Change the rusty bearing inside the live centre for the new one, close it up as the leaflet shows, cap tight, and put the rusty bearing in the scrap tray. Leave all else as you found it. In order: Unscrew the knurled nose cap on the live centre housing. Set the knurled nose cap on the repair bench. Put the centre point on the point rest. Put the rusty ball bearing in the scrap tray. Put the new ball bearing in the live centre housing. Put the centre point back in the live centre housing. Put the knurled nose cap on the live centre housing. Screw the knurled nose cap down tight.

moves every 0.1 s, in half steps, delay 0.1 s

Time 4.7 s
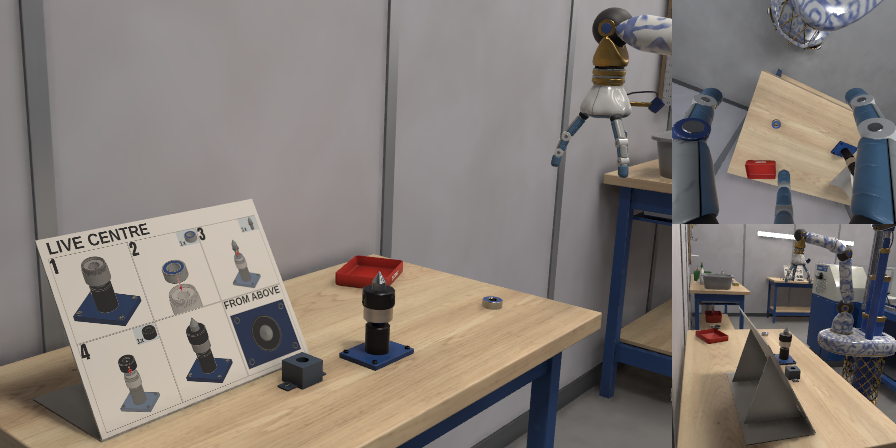C513 R631561642500600500426500432142t500418647i571541647m429541647e693518595

hold
R500494500
R500480500e500482500
R500466500e500464500
R500458500e500454500
R500462500e501458498
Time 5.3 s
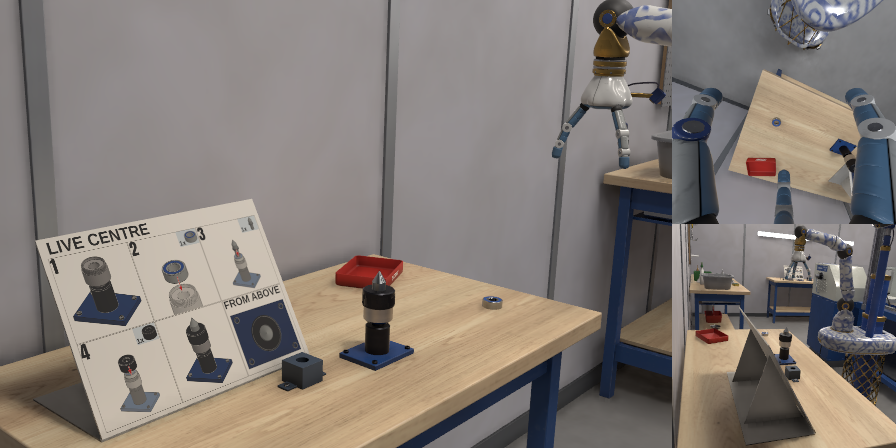C513 R631556642500600500426500432142t500418647i571541647m429541647e693514595

R500474500e501470498
hold
hold
hold
hold
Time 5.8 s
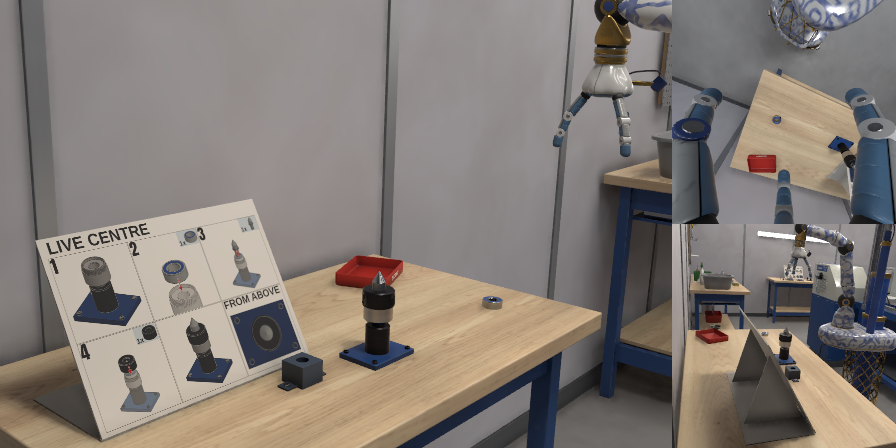C513 R631551642500600500426500432142t500418647i571541647m429541647e693508595

hold
B503504501
B510512504
B519522507
B527532509
B532539511
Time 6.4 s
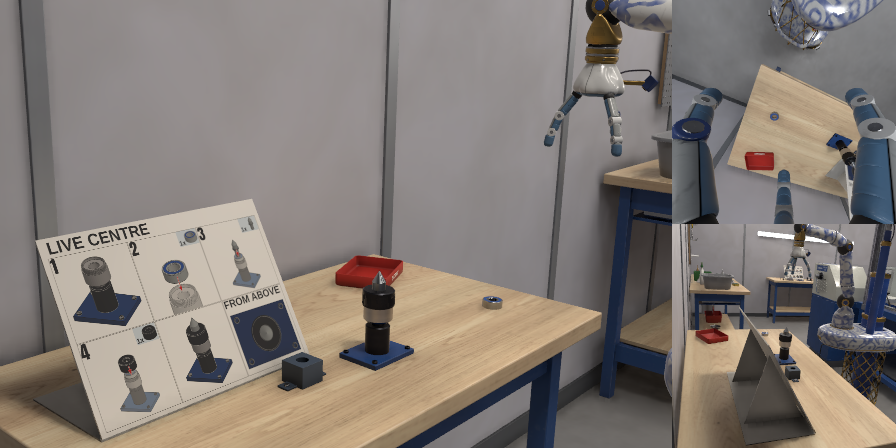C513 R624551641500600500427500432142t500418647i571541647m429541647e687508594

B536544513
B540549515
B541550515
B540549514
B537545513
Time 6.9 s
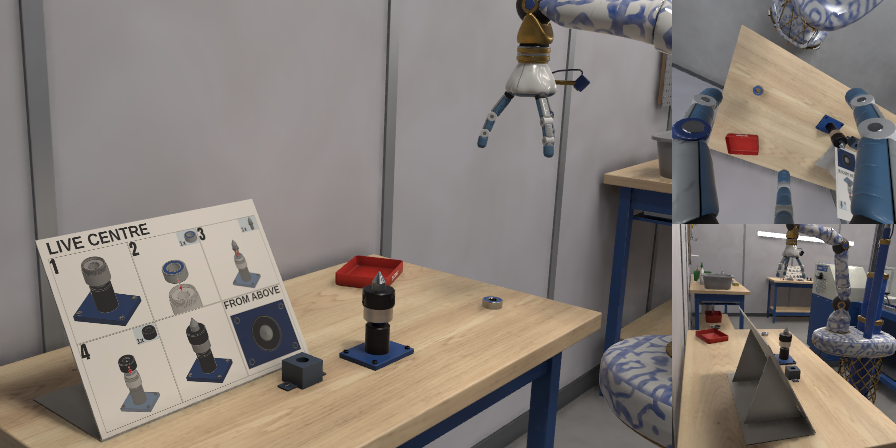C513 R589551635500600500430500428142t500418647i571541647m429541647e655508591

B532539512
B525531510
B518522507
B510511503
hold
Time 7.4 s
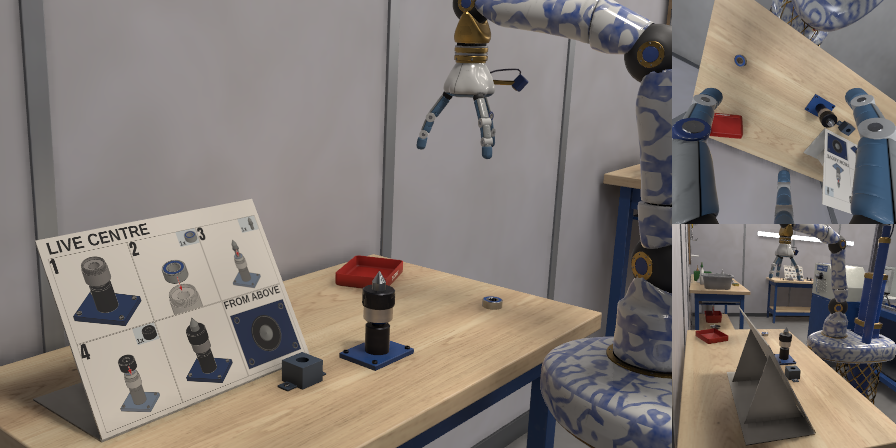C513 R562551628500600500433500426142t500418647i571541647m429541647e630508588

hold
hold
hold
hold
R498502499500506500500
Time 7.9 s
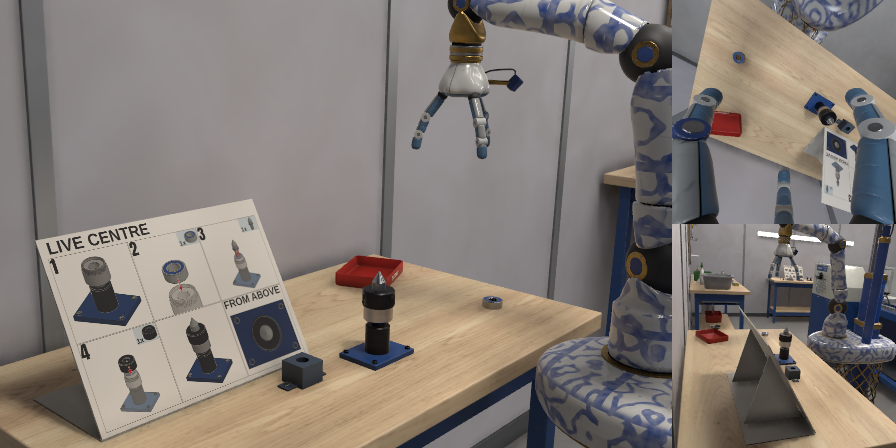C513 R561551628500600500433500425142t500418647i571541647m429541647e629508588

R488512489500534500500t500506500i495497500m505497500
R476522479500566500500t500512500i490494500m510494500
R468528472500588500500i490494500m510494500
R465534470500600500500t500509499i491495499m509495499
R464536468500606500500t500506500i491495500m509495500
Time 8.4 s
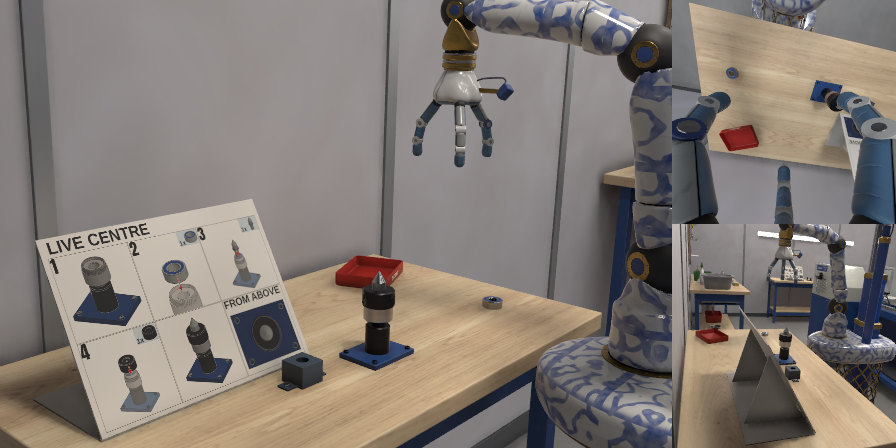C513 R557555625500600500409501459127t500429647i562536647m438536647e628508588

R462536467499606502500t500506500i490495500m510495500
R462534467500604503500t500506500i490494500m510494500
R462534467502606501500t500507500i490494500m510494500
R464536468500606500500t500507500i490494500m510494500
R464536468499606502500t500508500i496498500m504498500
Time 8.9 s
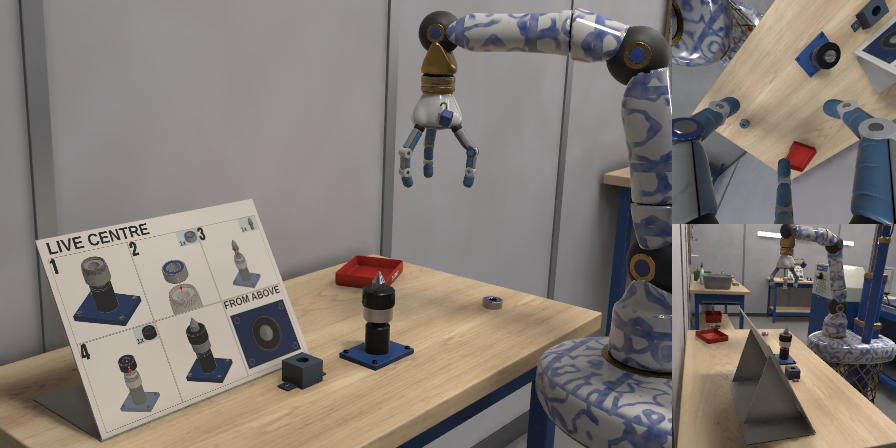C513 R547565616501600501415500553099t500438647i548528647m452528647e623509590

R464536468500606503500t500508500i496498500m504498500
R462536467500606503500t500509500i497498500m503498500
R462536467499606502500t500499500i496497499m504497499
R464536468499606502500t500512499i480488496m520488496
R464536468502606501500t500504500i499500500m501500500
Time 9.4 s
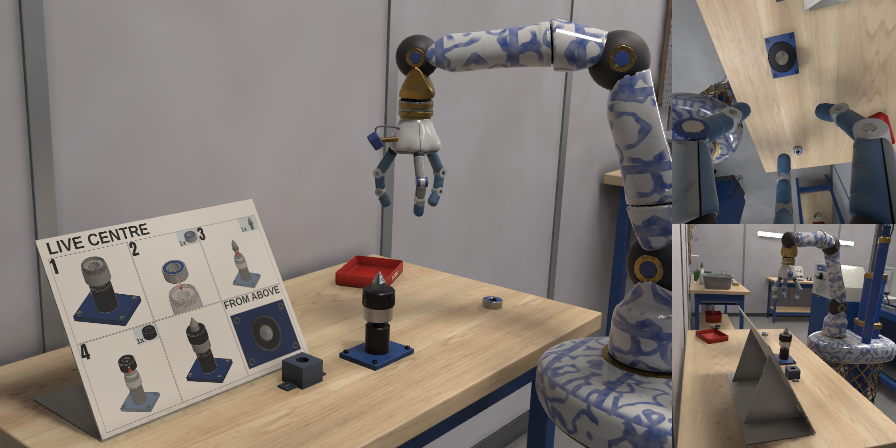C513 R537575607501600500497500600081t500449647i541524647m459524647e616511592

R462538467502606501500t500513498i489494498m511494498
R462538467499606502500t500498500i509506501m491506501e469512505
R465538470499602502500i507504501m493504501
R470536474502590501500
R473532476502574501500
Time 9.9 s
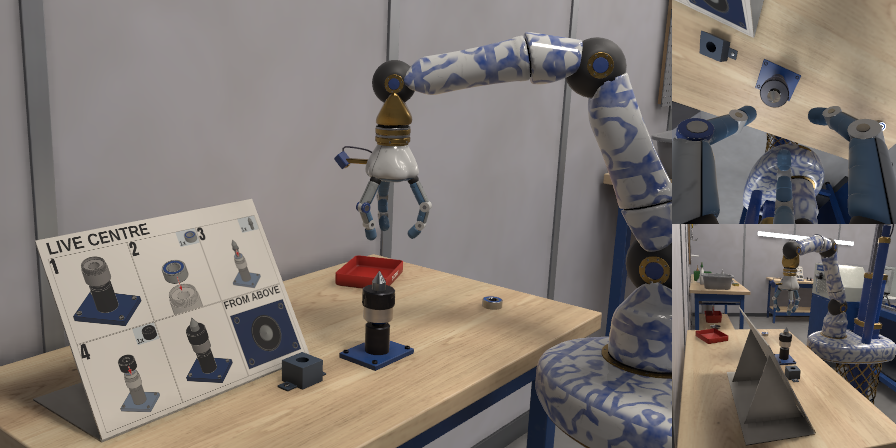C513 R527585599501600500581500558070t500455646i536521646m464521646e607514592

R485518487499544502500
hold
R503500500
hold
R500504500500502500500t500503500i498499500m502498500
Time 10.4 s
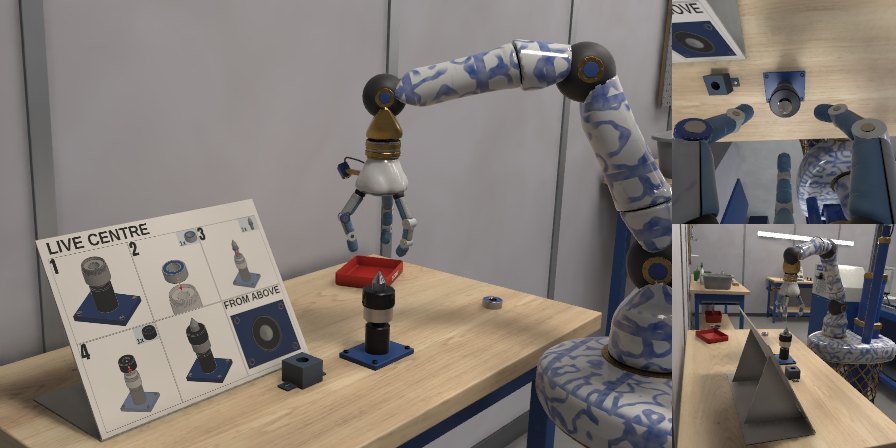C513 R524589596500600499596500527077t500453646i540523647m460523647e604515592

R500522500500508500500t500505500i496497500m504497500
R500546500500512500500
R500562500500516500500t500503500i495497499m505498499
R500568503500516500500t500514497i482490495m518490495
R502566501502510501500t500504500i495497499m505497499
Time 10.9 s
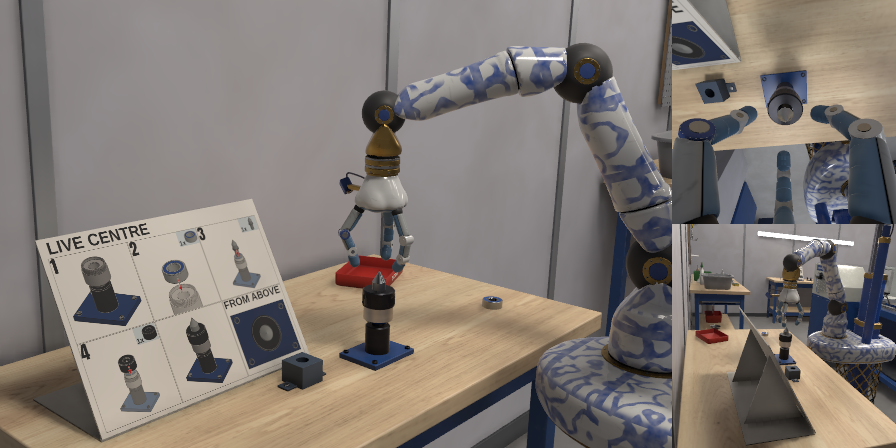C513 R524598596500600499598500519068t500458646i536521647m464521647e602516592

R501560498t500499501i503502501m497502501
R501548498
R500532500500500500500
R500518500m498501500
hold
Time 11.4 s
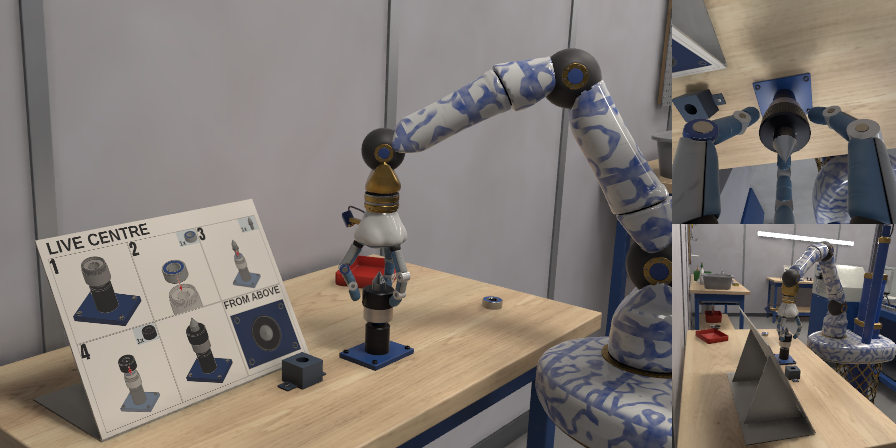C513 R524612596500600500599500515065t500460647i535520647m465520647e599519593

hold
hold
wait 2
R499498502
hold
hold
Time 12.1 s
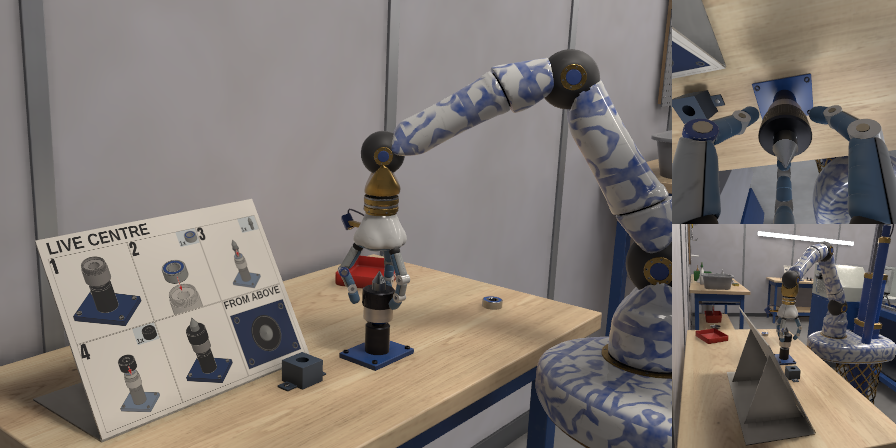C513 R524613596500600500599500515065t500460647i536520647m465520646e598519593

hold
Rt500506500i495497500m505497500
Ri490495500m509495500
Rt500506500i491495500
Rt500506500i495497500m504498500
Rt500507498i492495497m508496498
Rt500520492i475486488m524486489
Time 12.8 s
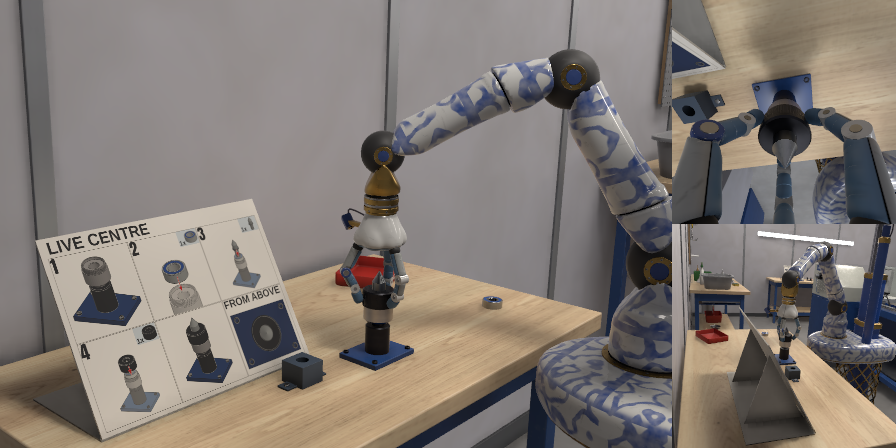C513 R524613596500600500599500515053t500466647i531517647m470517647e598519593

Rt500530485i462478476m537478477
Rt500531485i461478475m539478475
R500498500500494500500t500531484i460477474m539477474
R500498500500484500500t500531484m539477474
R501498498500466500500m540477474
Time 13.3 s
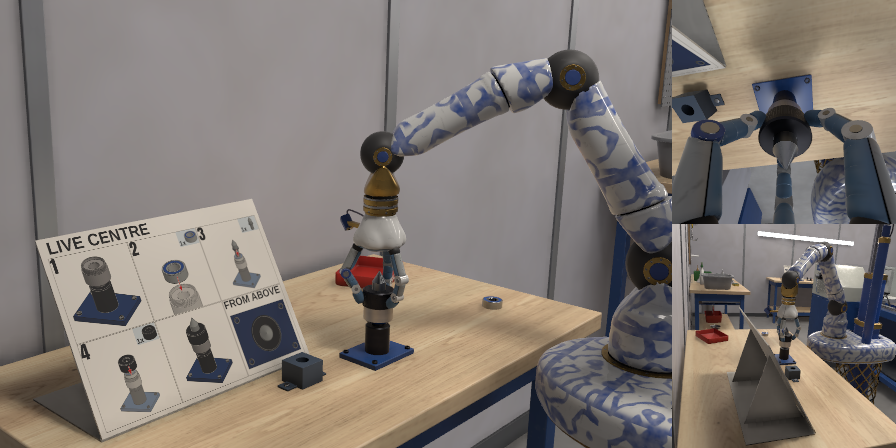C513 R524613596500600500598500518050t500469646i528518646m471516646e598519593

R501496498500448500500m541479474e502502515
R501496498500426500500
R501498498500406500500i463474475m542481475
R501498498500398500500
R501496498499394502500m542480474
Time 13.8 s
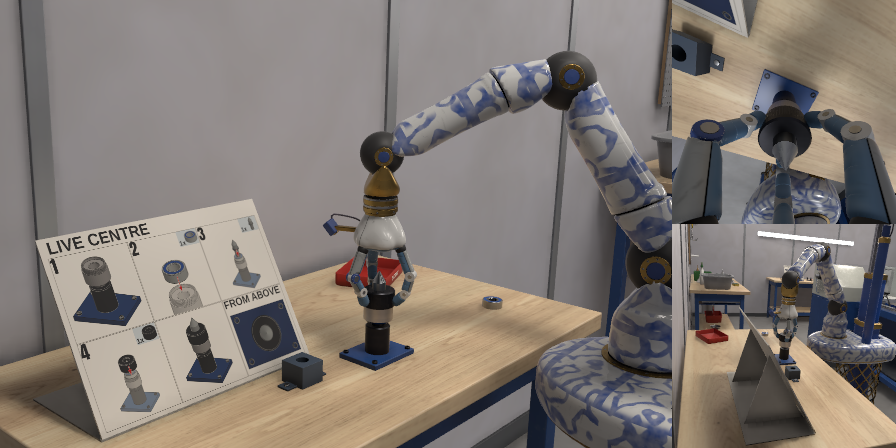C513 R524613596500600500569499572049t500469646i528518646m470516646e598519597

R500496500499394502500
R500498500500392500500e502508528
R500498500500394500500
R500498500500394500500
R498498499500394500500
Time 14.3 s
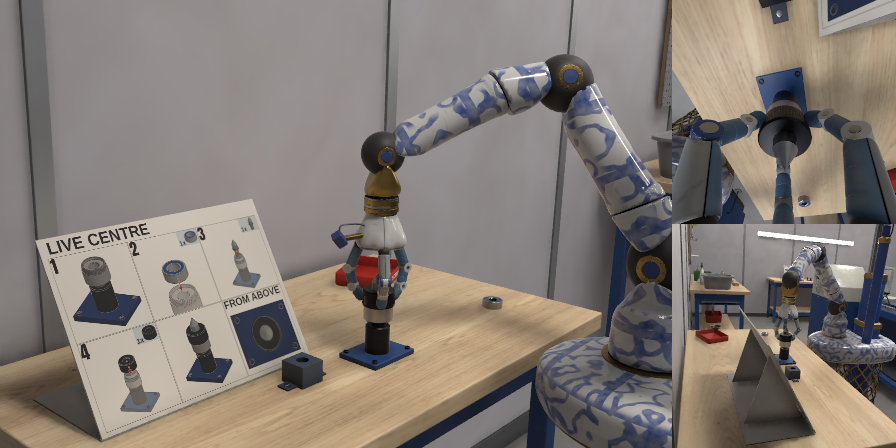C513 R524613596500600501479500598049t500469646i528517646m470516646e599521603

R497498500498394499500e501512533
R497498500497394500500m542480474
R497498500499394502500
R498498499500394500500e499518531
R497498497500394500500
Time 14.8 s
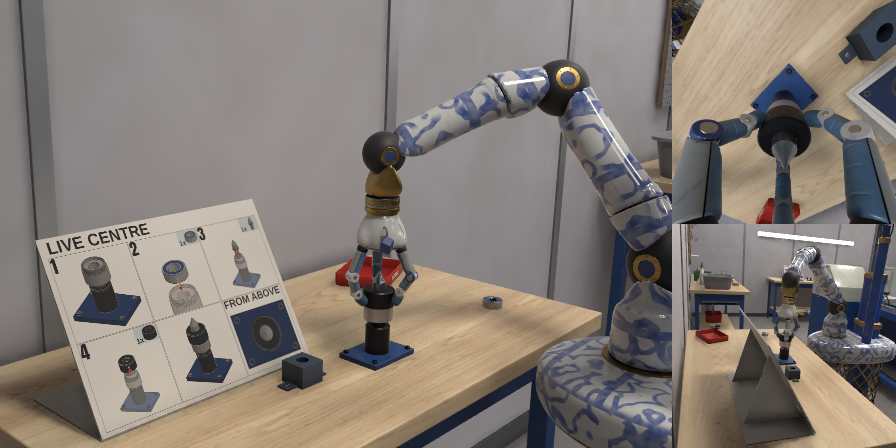C513 R524613596500600500411500546049t500468646i528517646m470516646e600524610

R497498497498394499500m543481474
R497498497500394500500
R497498497500396500500e495524536
R498498496500394500500
R498498496498394499500
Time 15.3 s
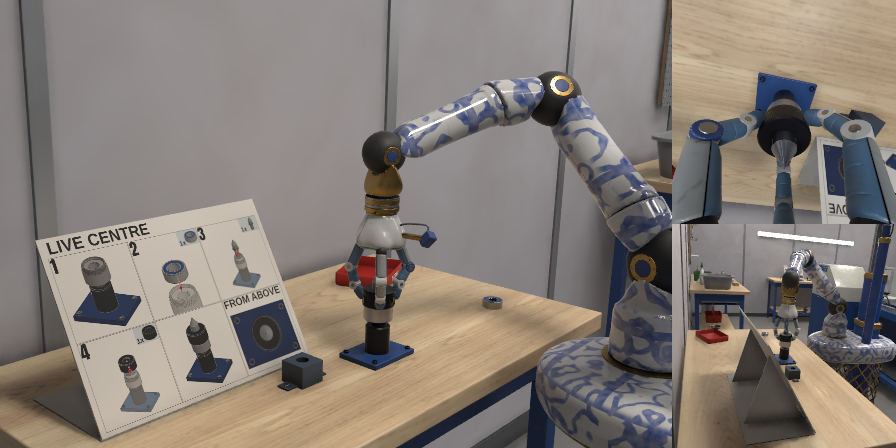C513 R524613597500600501418500443049t500468646i529516646m472516646e599529619

R498498496498394499500
R498498496500394500500e492532533
R500498494500394500500
R500498494500394500500i459479474m540481475
R500498494500394500500e491534529
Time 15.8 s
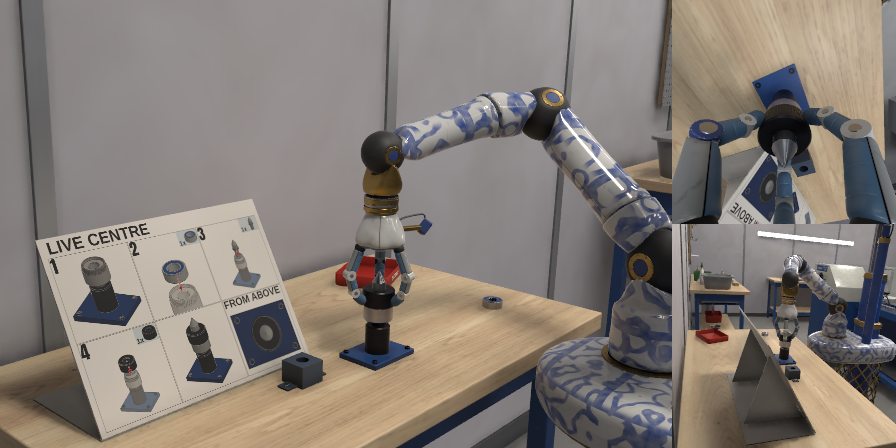C513 R524613597500600500502500400049t500468646i530515646m472517646e598537627

R500498494500394500500
R500498494500394500500
R500498494500394500500
R500498494500394500500e490536521
R500498494499394502500
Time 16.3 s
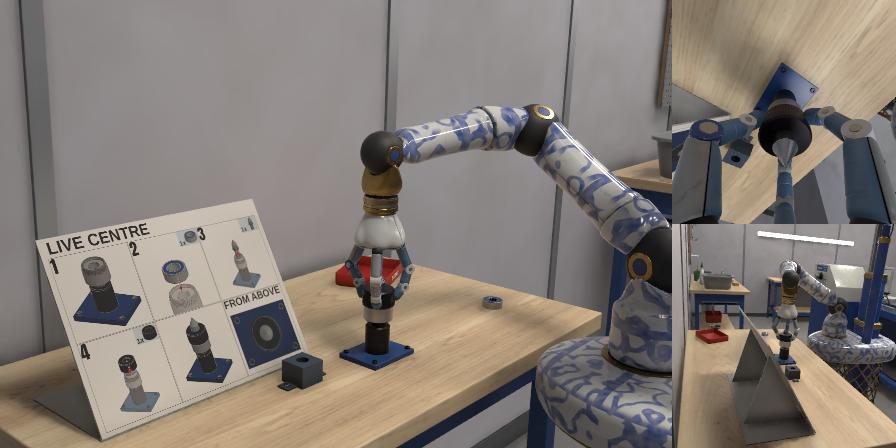C513 R524613597500600500584500446049t500468646i530516646m473517646e596545634

R501498496499394502500t500532485i458479474m539479475
R501498496500394500500e490534515
R500498494500394500500
R500498494500416500500
R501498496499458502500
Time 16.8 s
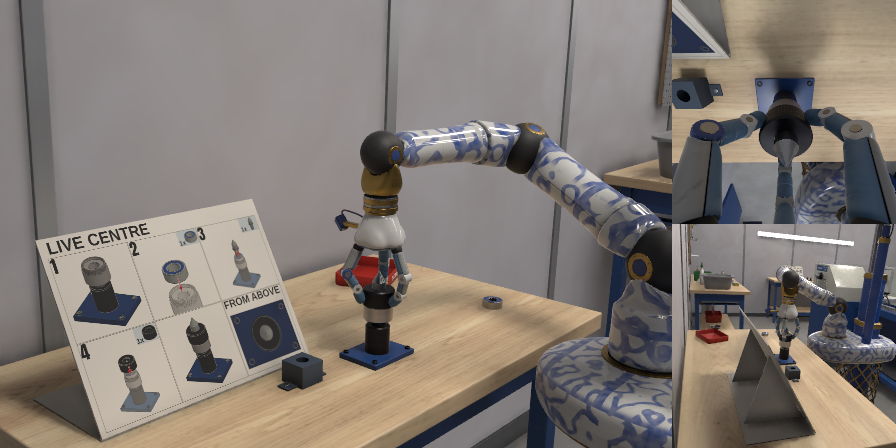C513 R524613597500600500593500538049t500469645i530517646m472518646e593554638

hold
R500498497i458479474m539478474
hold
Rt500516494i476488490m522487490
R500498497500504500500t500499500i500499500m501500500
R500498497500510500500i501500500m499500500
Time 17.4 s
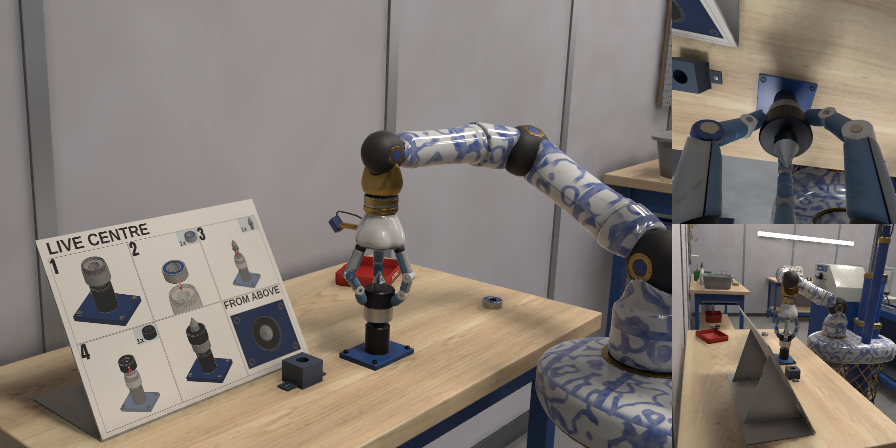C513 R524613597500600500588500547050t500469645i530517646m472518646e593555639

R500498497500520500500t500498500i501500500m499500500
R501500498500544500500t500498500i500501500m499500500e504492498
R501500498500578500500t500497500i500501500m498500500
R500500500498602499500t500497500i501502500m497501500
R500498500500610500500i501502500e509470487
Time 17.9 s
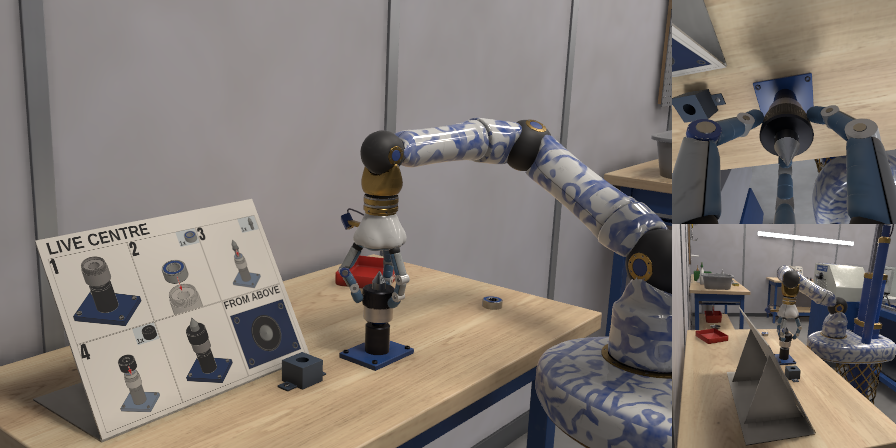C513 R524613596500600500600500505057t500465646i534518647m470519646e593553638

R500498500500610500500
R500498500500608500500
R500498500500608500500t500498501m499500500
R502500501500610500500i499500500m498500500e510468479
R502500501500612500500
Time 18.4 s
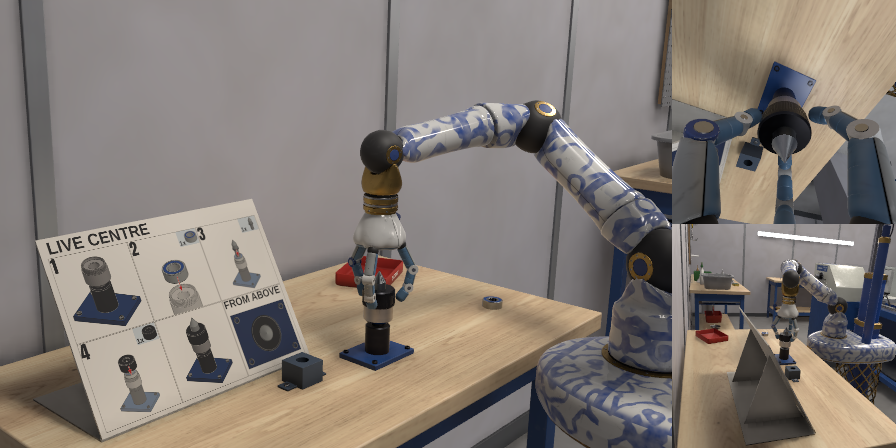C513 R523613596500600500557500418062t500462646i535520647m467520646e596543632

R500498500500608500500m499500500
R500498500500608500500t500499500e507470474
R500498500500610500500
R502500501500608500500
R500498500500608500500
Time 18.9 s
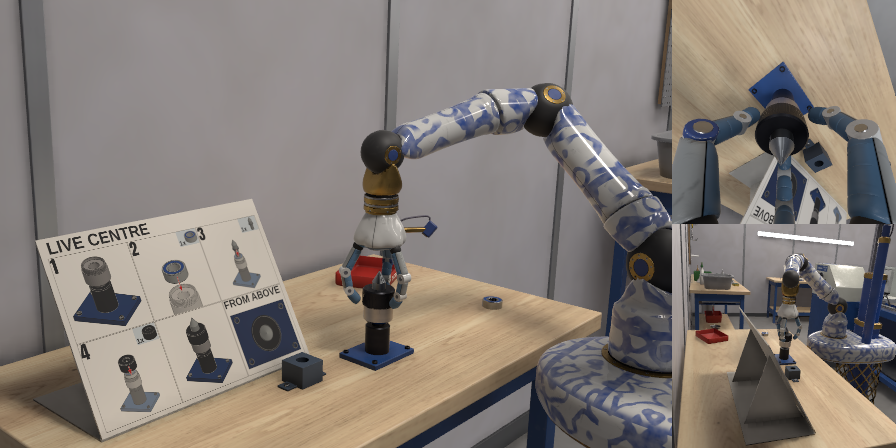C513 R524613596500600500469500405063t500461647i534520647m466520646e598535625

R500498500500608500500e505476470
R499498502500608500500
R499500502500610500500
R500498500500610500500
R502498501500610500500e504480471
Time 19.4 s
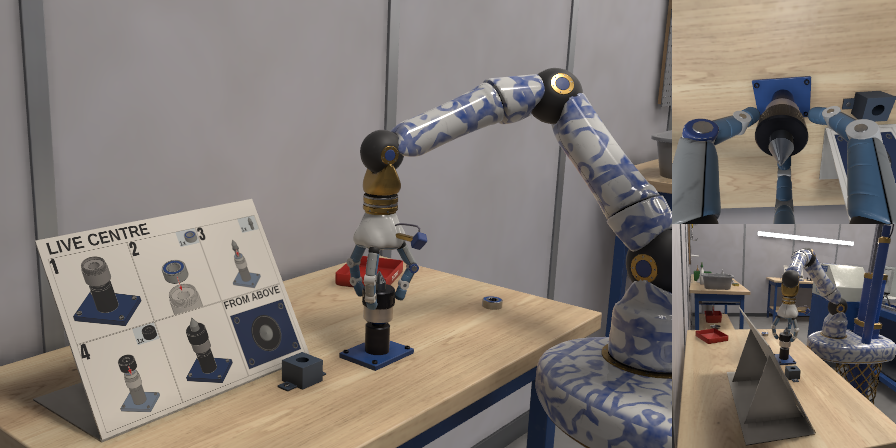C513 R523613596500600500401500486063t500461647i534520647m466520646e599527616

R502498501500610500500
R502500501500610500500
R500498500500608500500
R500498500500610500500e502488473
R500500500500608500500
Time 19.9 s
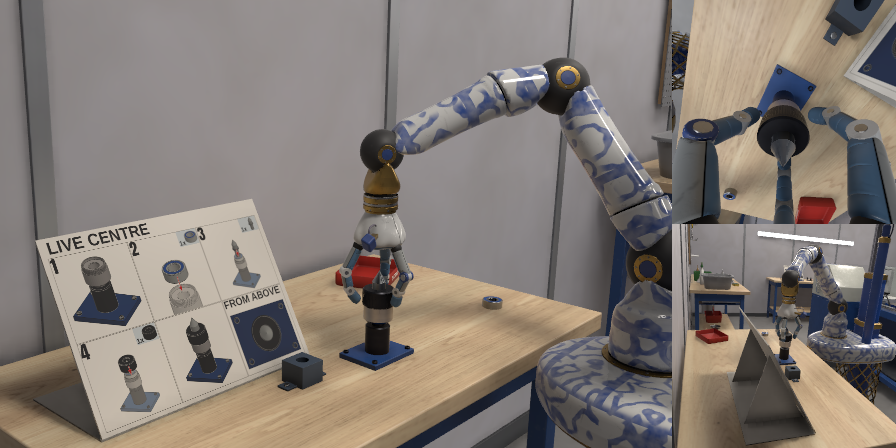C513 R524612596500600500429500570063t500461647i534520647m466520646e599523607

R500500500502608501500
R500498500502610501500
R500498500500610500500e500494479
R500500500500608500500
R500500500500610500500
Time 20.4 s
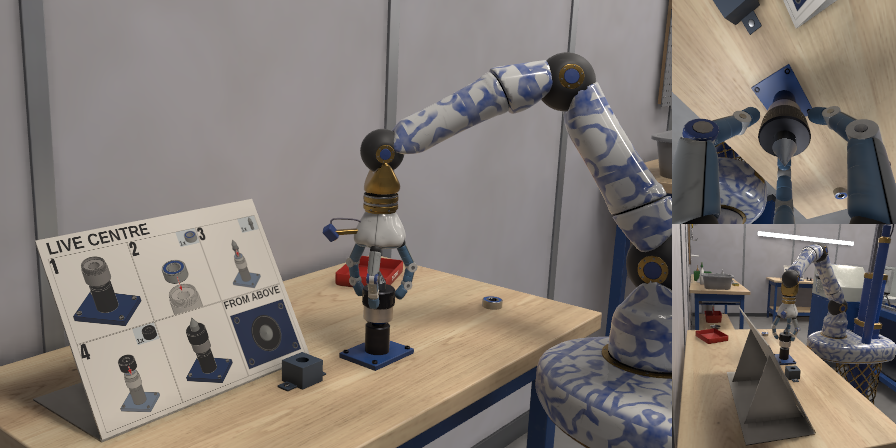C513 R523612596500600500531500595063t500461647i534520647m466520646e599520600

R500498500500608500500
R502498501500610500500
R502500501500610500500
R500500500500586500500e499498489
R500498500500540500500
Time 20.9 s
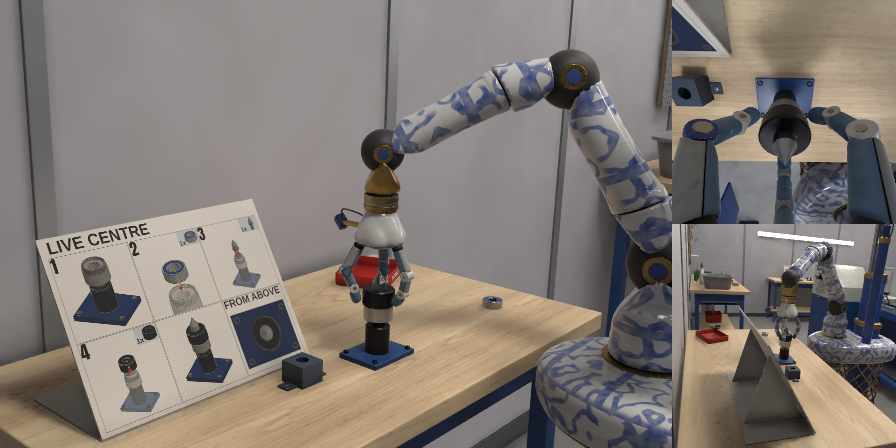C513 R524612596500600499597500525063t500461647i534520647m466520646e599519594

hold
hold
R501500498501500498500
hold
hold
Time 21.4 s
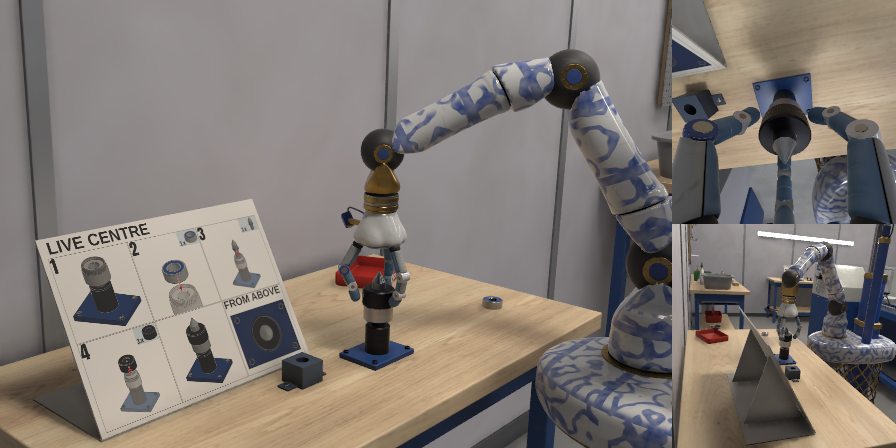C513 R524612596501600500599500515063t500461647i534520647m466520646e599519594

R500500500500498500500t500505500i495497500m504497500
R500500500500494500500
R500500500500492500500t500505500
R500498500499492502500t500505500i499499500m504498500
R500500500499484502500t500501500i498499499m501500500
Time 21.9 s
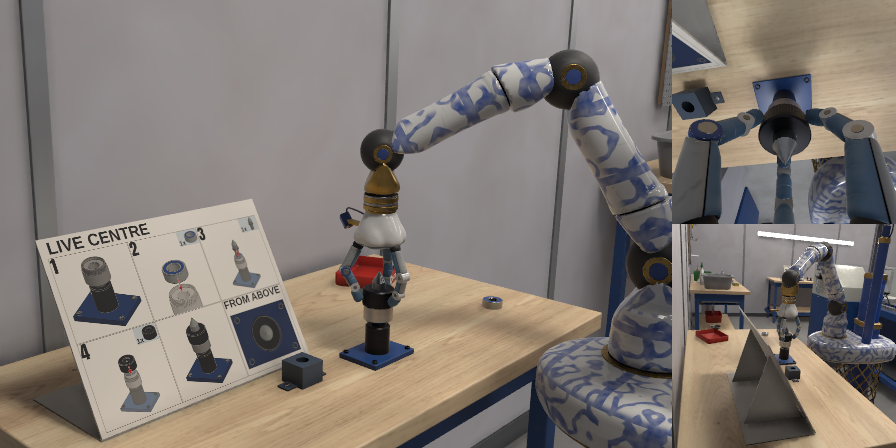C513 R524612596501600500598499519055t500465647i531518647m469518647e599519594

R500500500500472500500t500506498i490493497m508495498
R500500500500440500500t500512496i482488493m516491494
R500498500500408500500t500517494i478486491m522488491
R500498500500394500500
R498498499500392500500m521490492e502506525
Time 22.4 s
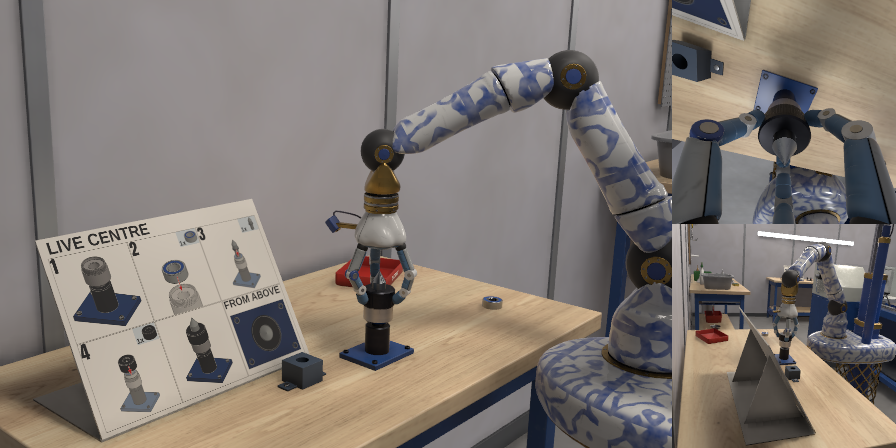C513 R524612596500600500575500566051t500467646i529518646m470516646e599519596

R498498499499390502500
R500498500499390502500t500515495
R498498499500392500500
R498498499500392500500e499510528
R498498499499390502500
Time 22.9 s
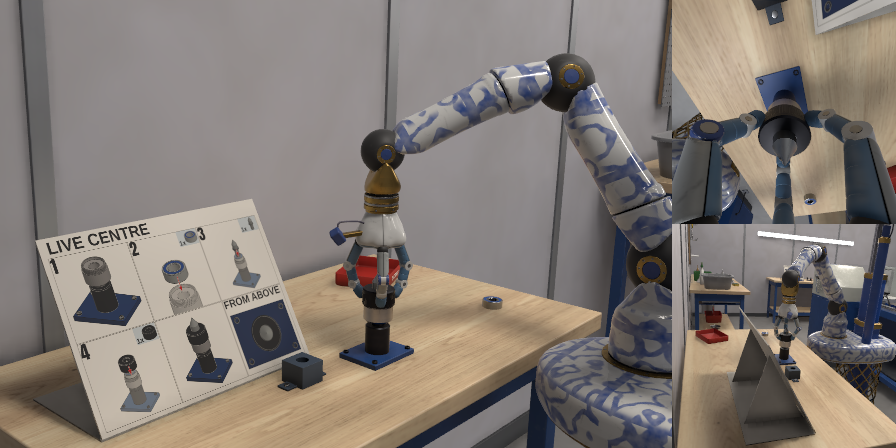C513 R524612596501600500484500599051t500468646i528518646m470516646e599521602

R498498499499390502500
R498498499500390500500i481486492m522491492
R498498499500390500500e497516534
R497498497500392500500
R497498497499392502500
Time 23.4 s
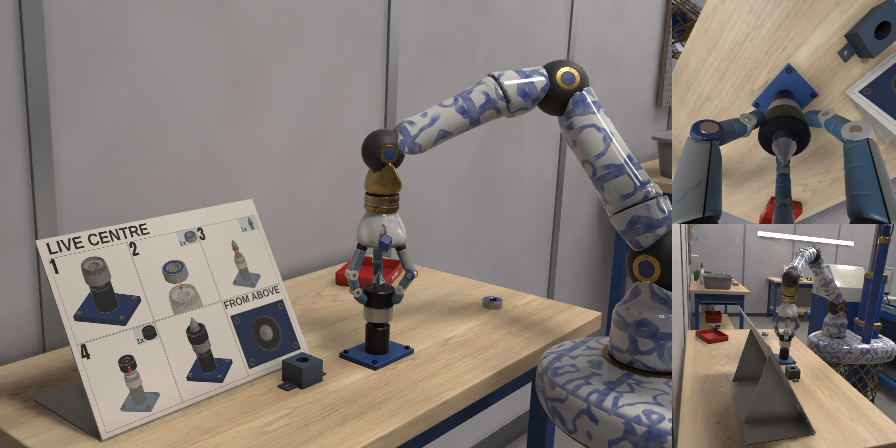C513 R524612596500600500408500539051t500467646i528518646m470516646e600524610

R497498497497390500500
R497498497498390499500e494526537
R497498497500392500500
R498498496499390502500
R498498496499390502500e495528536
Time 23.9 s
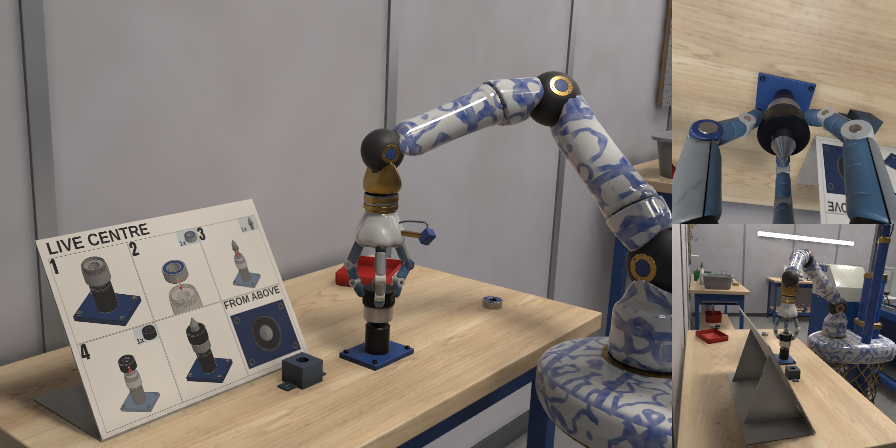C513 R524612597500600500418500443051t500466646i529516646m471515646e599529619

R498500496500390500500
R498500496500390500500m521493492
R498498496500390500500e492534533
R500498497500390500500
R500500494500392500500
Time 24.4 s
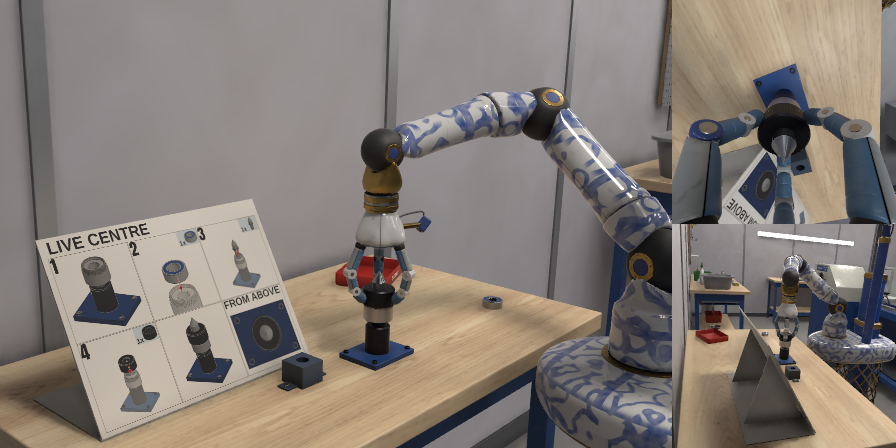C513 R524612597500600500506500400051t500466646i530516647m472516646e598537628

R500500494500390500500e490538526
R500500497498392499500
R500500497498390499500t500517494i478489491m518491492
R500500497499390502500
R500500497499390502500e490536521
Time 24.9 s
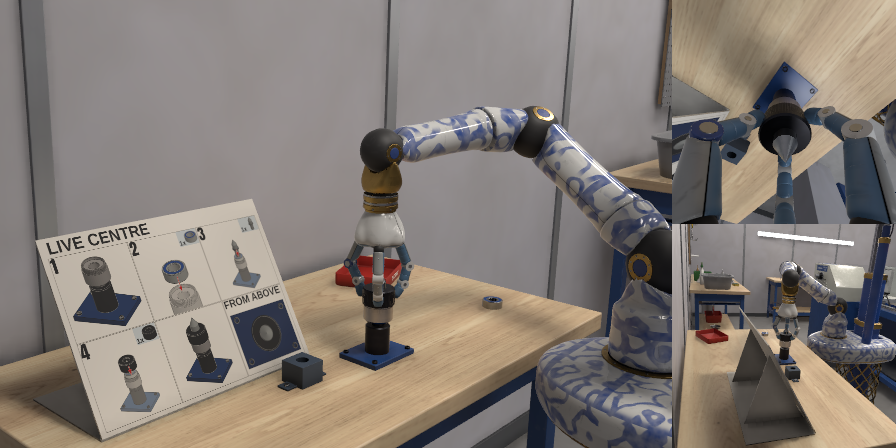C513 R524612597500600500587500451051t500467646i531516647m473517646e595546634

R501498496500390500500
R500498494500390500500e487536515
R498498496500398500500
R500498497500434500500t500515495i478488491m519489492
hold
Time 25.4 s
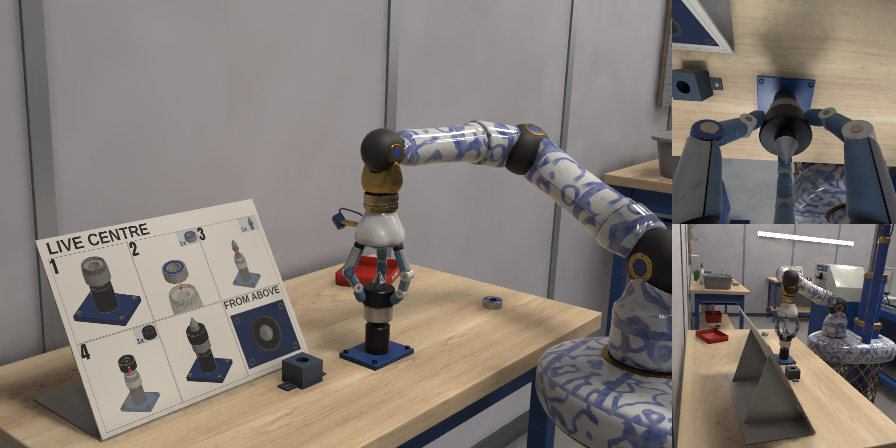C513 R524612597500600500590500543051t500468646i530518647m472518646e593555639

R500498497499496502500
hold
hold
R500498497498502499500t500511497i483490494m515491495
R500498497498506499500t500504499i494496499m505497499
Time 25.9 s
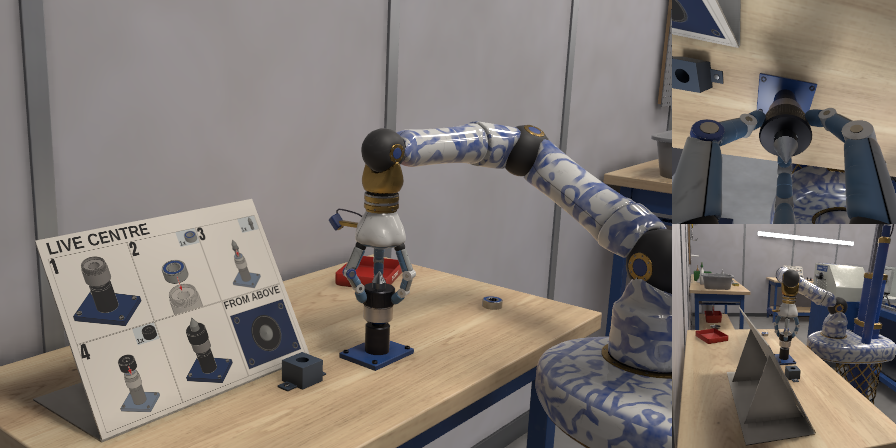C513 R524612597500600500588500547051t500468646i530518647m471517646e593555639

R500500497500516500500t500499500i500501500m499500500
R500500497500530500500t500499500i501501500m499500500
R500500497500560500500t500498500i501501500m498500500e502486494
R500500497500592500500t500498500i501501500m498501500
R501500498500608500500t500496500i501502500m497502500
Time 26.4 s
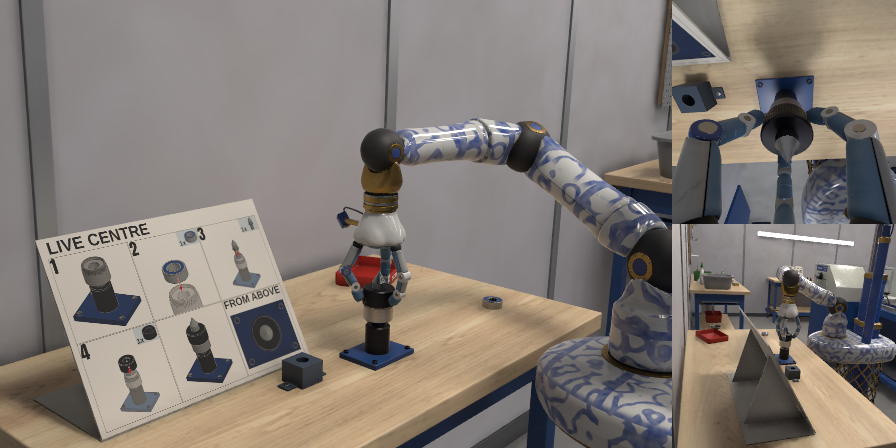C513 R523612596500600500599500515056t500466646i533519647m469518647e593553638

R500498500500608500500e510470485
R500498500500610500500i501501499
R500500500498610499500t500499500i500500499m499500500
R502500501498610499500t500499500i500499500e510468479
R502498501500608500500t500498500i500499500
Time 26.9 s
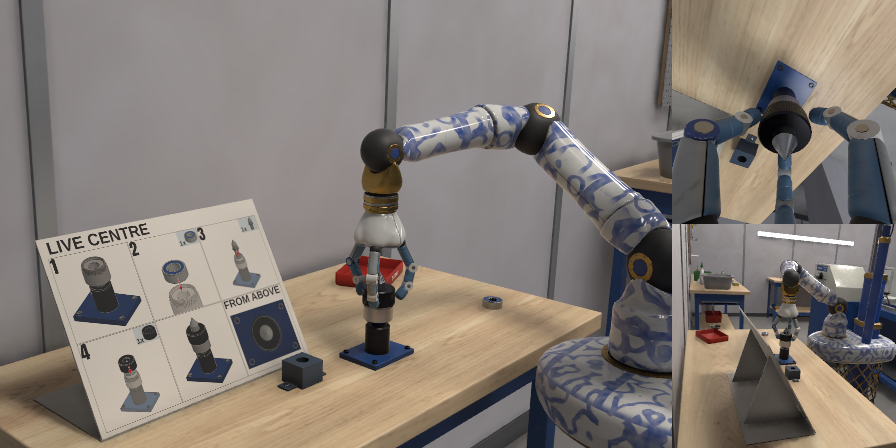C513 R524612596500600500565500424062t500462646i534521646m467520647e596544633

R502498501500610500500m499500500
R500498500500610500500e507468474
R500500500500610500500
R500500500500608500500
R500498500498610499500e504472469
